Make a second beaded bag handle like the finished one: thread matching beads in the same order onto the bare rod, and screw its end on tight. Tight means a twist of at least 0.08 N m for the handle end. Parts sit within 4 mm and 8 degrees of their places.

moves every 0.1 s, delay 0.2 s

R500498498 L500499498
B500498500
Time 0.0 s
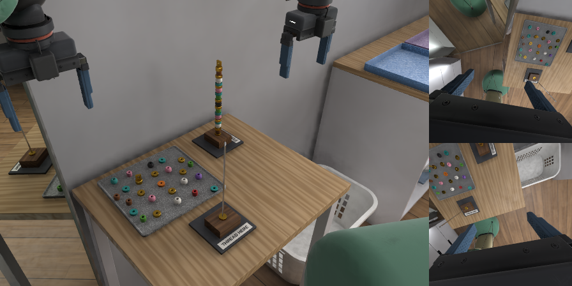C536 R550592444501600499582500558110e666543391 L431587387499600500580501559110e373562279

B500492500
B500484500
B500477500
B500470500
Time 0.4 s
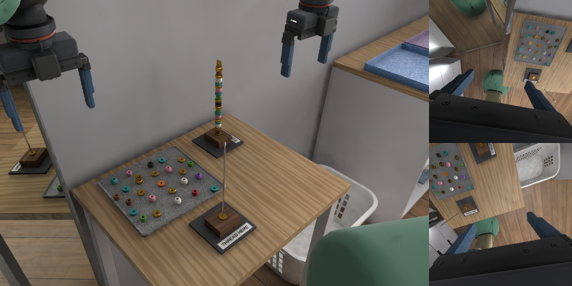C536 R552592446501600499582500558110e669544393 L433588389499600500580501559110e376562281

B500463500
B500456500
B500452500
B500449500
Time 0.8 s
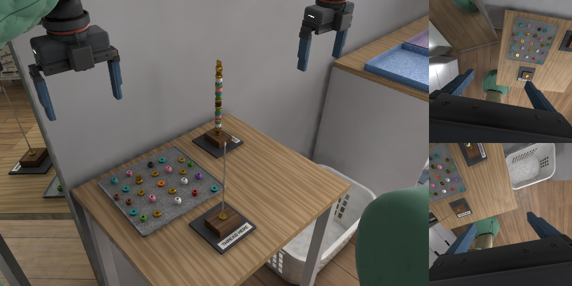C536 R565592456501600499582500558110e681544402 L447587398499600500580501559110e389562290

B500446500
R499498498 B500443500
B500442500
B500444500
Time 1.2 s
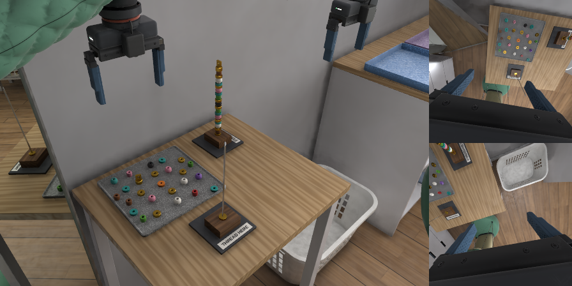C536 R587592471501600499582500558110e700544416 L468587414499600500580501559110e408562304

B500445500
B500448500
B500452500
B500455499
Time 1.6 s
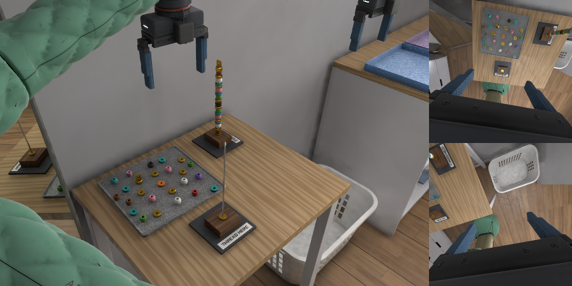C536 R605592485501600499582500558110e719543430 L487587428499600500580501559110e426562317

B500463499
B500469500
B500475500
B500483500
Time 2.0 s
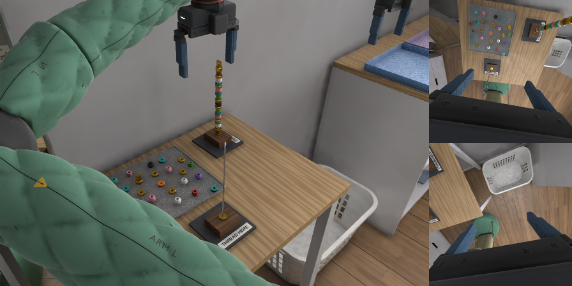C536 R617592494500600499582500558110e732543439 L499587436499600499580501559110e440562327

B500492500
hold
hold
hold
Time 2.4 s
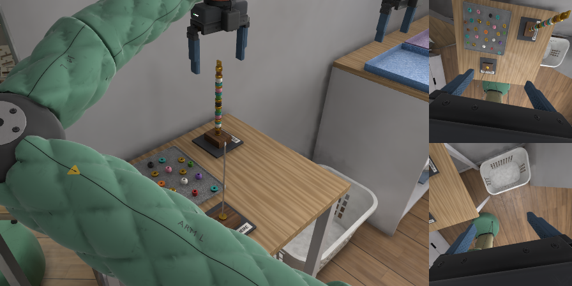C536 R620592496500600499582500558110e736543442 L502587439499600499580501559110e443563330

hold
L501499500500500500491
L496501499
L489505497500500500481
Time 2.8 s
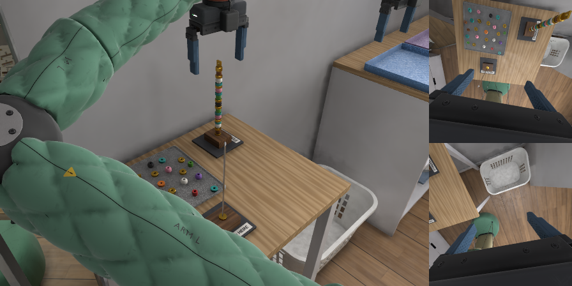C536 R621592496500600499582500558110e736544442 L502588439499600499580501559110e444562330

L481509496
L474514496500500500491
L469520495
L466524494500500500491
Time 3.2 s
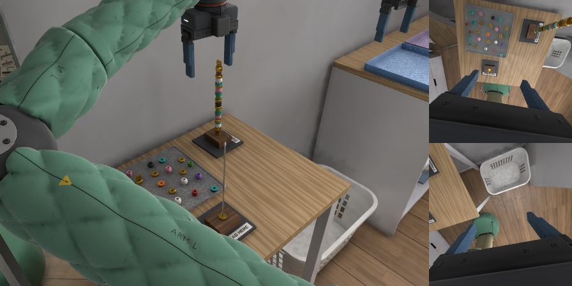C536 R620592496501600499582500558110e736543442 L494592438499600499580501559082e441566327

L465527492e489519486
R500498498 L466529491501500500490e489519485
L468530490e489521486
L468532490500500500491e490522487
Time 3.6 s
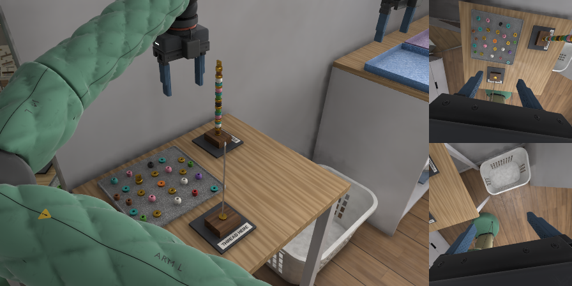C536 R620592496500600499582500558110e736544442 L479604436500600499580501559063e436574320

L471532490e492521488
L472533490500500500491e492521487
L472534489
L473534489500500501490
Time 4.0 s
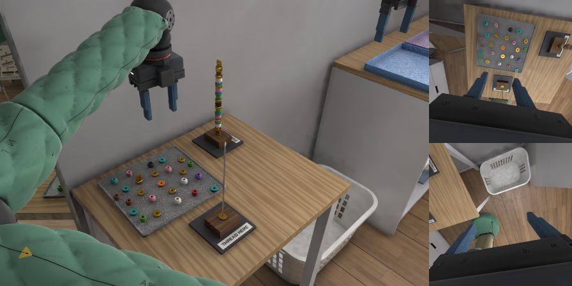C536 R620592496500600499582500558110e736544442 L465620432500600499581501559045e431583312

L475536490
L477537491500500500491e494519490
L478538491e495518491
L480538491e496519492
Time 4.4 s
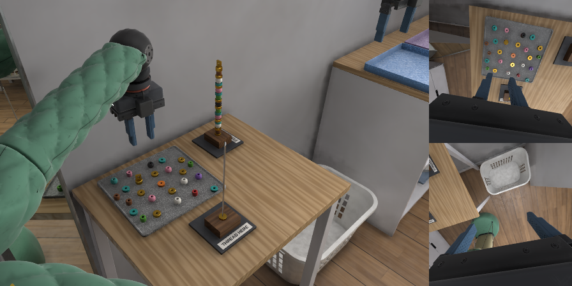C536 R620592496500600499582500558110e736544442 L455635429499600499581501559026e428591305

L482540491e496521493
L485538493e497519495
L488536493e497517497
L491531494501500500503e498515499
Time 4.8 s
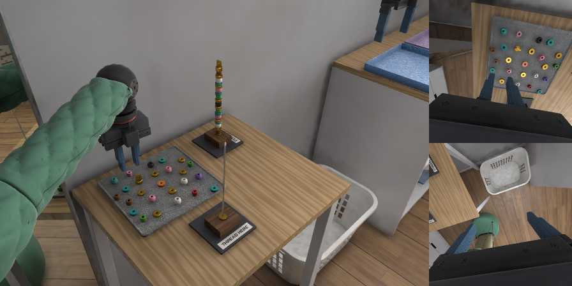C536 R620592496501600499582500558110e736544442 L446655425499600499581501559026e426599300

L495522496501500500500
L497518496
L498510498500500500496
L499506498
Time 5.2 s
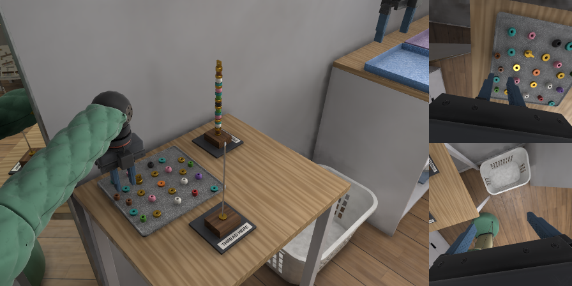C536 R620592496501600499582500558110e736544442 L444664424500600500581501559029e426604298

L499502498
L500500499
hold
hold
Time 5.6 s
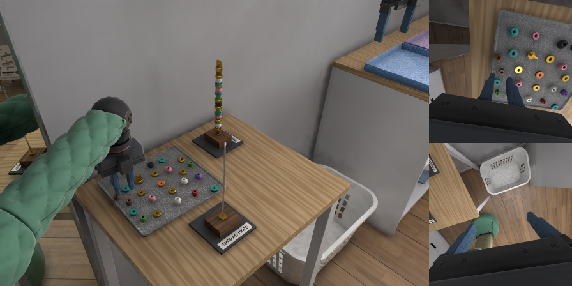C536 R620592496501600499582500558110e736544442 L444666424500600499581501559024e426605298

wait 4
L501497498
hold
hold
hold
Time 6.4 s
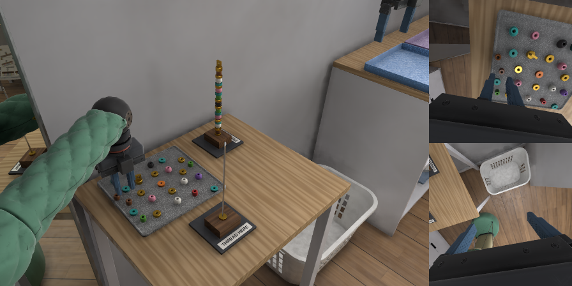C536 R620592496501600499582500558110e736544442 L444665424500600499581501559024e426604298

L500502499
L501505499
L502510500
L502513500
L501515500
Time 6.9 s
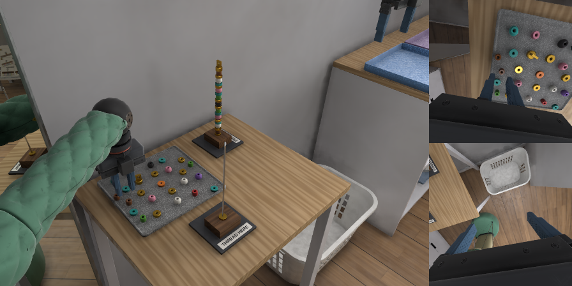C536 R620592496501600499582500558110e736544442 L445668424500600499581501559024e425606298

L500515499
L500513499
L500509499
L501505499e500501505
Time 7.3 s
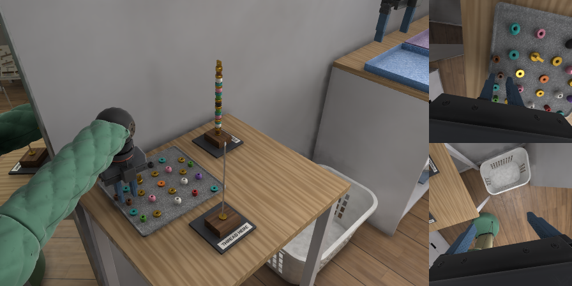C536 R620592496501600499582500558110e736544442 L445674424500600499581501559024e425609299

L501502499
L500500499
L500500499
hold
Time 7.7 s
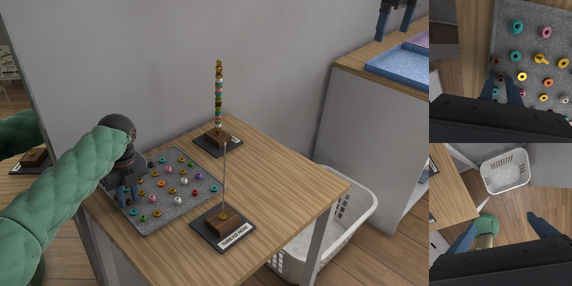C536 R620592496501600499582500558110e736543442 L445677424500600499581501559024e425609299

hold
L500499499500500500497
hold
hold
L500498499500500500497
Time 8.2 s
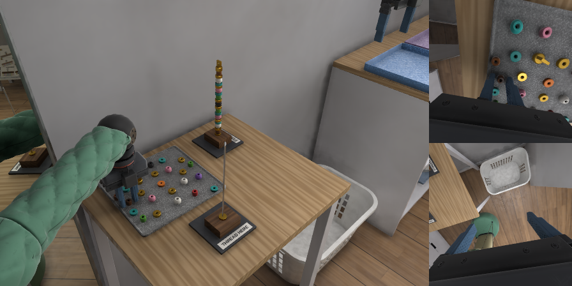C536 R620592496501600499582500558110e736543442 L445677424500600499581501559022e425609299

hold
L500498499501500500497
hold
L500499499500500500497
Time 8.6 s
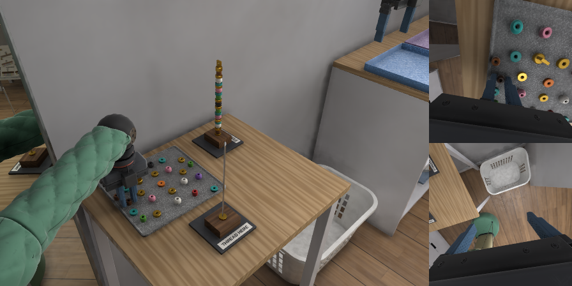C536 R620592496501600499582500558110e736543442 L445677424500600500581500559016e425609299

hold
hold
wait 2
L501494499
L501487498
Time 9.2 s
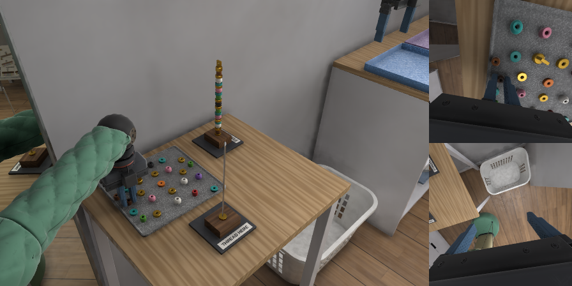C536 R620592496501600499582500558110e736543442 L445677424500600500581501559015e425609299

L502477498
L504468498500501501500
L507461497500502500500e502485504
L510455497500502500500e502483503
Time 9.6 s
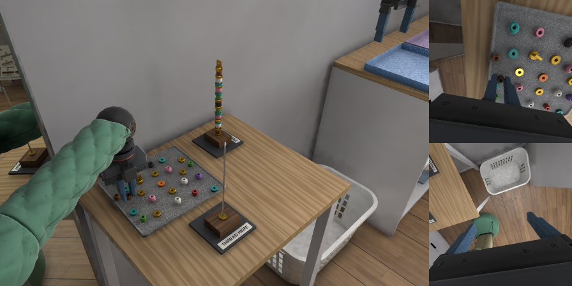C536 R620592496501600499582500558110e736543442 L446668424499600500581501559015e425606298

L513453495500503500500e502484504
L516454494500503500500e502484504
L519457493500503500500e502484504
L522457493500503500500e503485505
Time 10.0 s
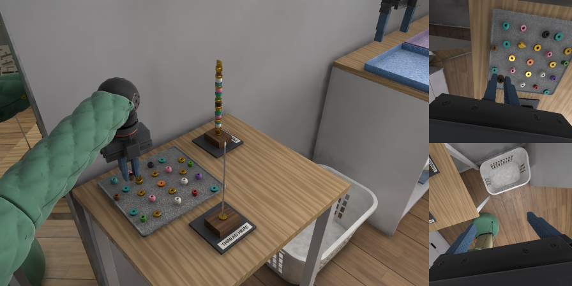C536 R620592496501600499582500558110e736543442 L451649422499600500583501556015e426598297

L524459492e503485506
L525461492500502500500e503486506
L528460491500503499500e503484507
L530464490499503499500e504485507
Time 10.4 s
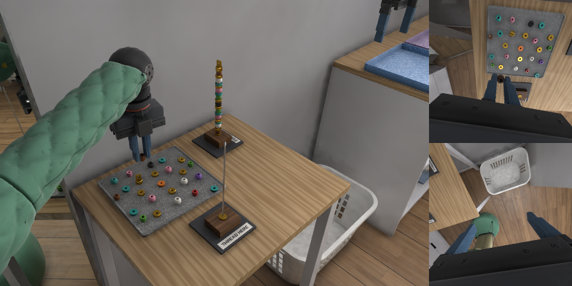C536 R620592496501600499582500558110e736543442 L463629419499600500585501552015e427590297

L531466489500503500500e504485508
L533469489500503500500e504486508
L535470488500503500500
L537473488500503500500
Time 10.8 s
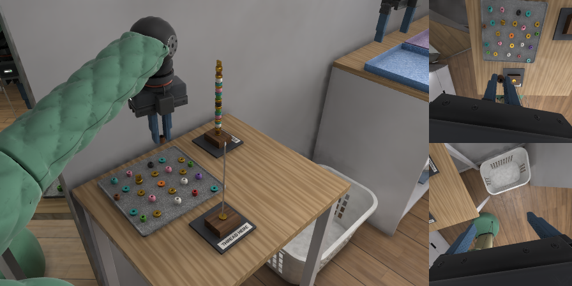C536 R620592496501600499582500558110e736543442 L475617415499600500587501548015e429583299

L539478488500503499500
L539483487499502499500
L535489488499502500500e504489511
L532494489500503500500e504491510
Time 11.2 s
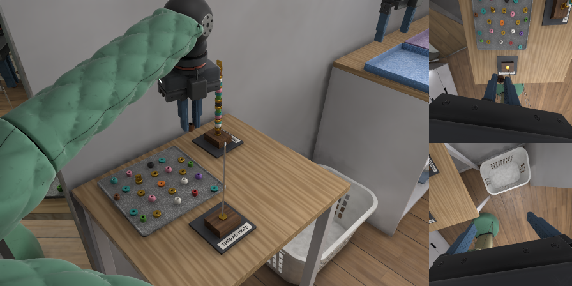C536 R620592496501600499582500558110e736543442 L492607410499600500589501545015e431577302

L526499491500503499500e502496509
L519502493500502499500
L512502495
L506501497
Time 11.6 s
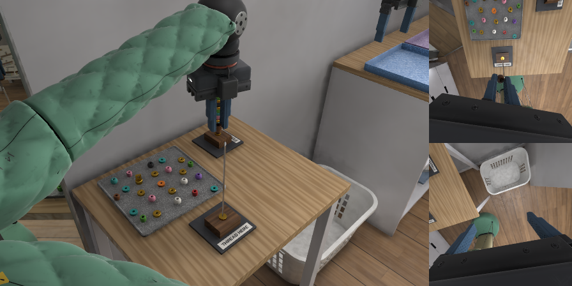C536 R620592496500600499582500558110e736543442 L503607407499600500591501542015e432574304

L502499498
hold
hold
L501502499
L501505499
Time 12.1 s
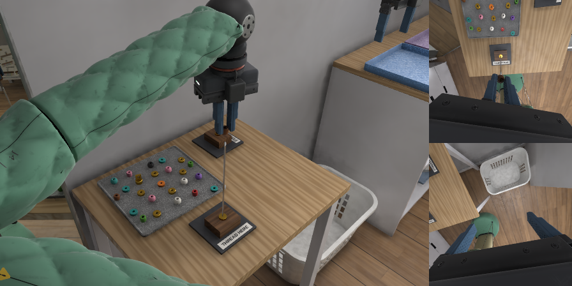C536 R620592496501600499582500558110e736543442 L505607406499600500591501541015e432574305

L501507499
L501507499
L501505499
L500503498
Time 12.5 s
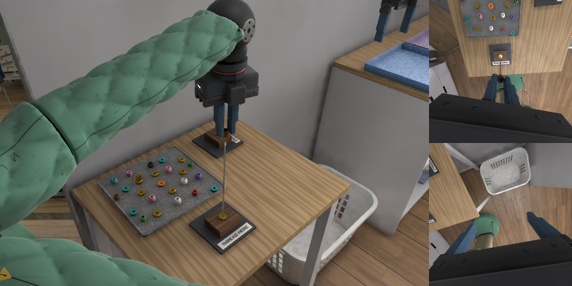C536 R620592496501600499582500558110e736543442 L506610406499600500591501541015e432575306

L500501498
hold
hold
L499499498
